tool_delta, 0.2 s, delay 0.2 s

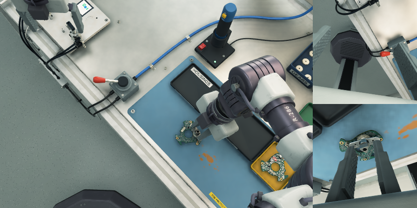R 115 836 194, -30 94 -14, 43 0 -91, 26. L -242 665 419, 0 100 0, 100 0 -3, 104. Camera 862, 0 95 31, 100 0 0

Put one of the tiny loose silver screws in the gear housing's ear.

R507489469498512502491 L500500500
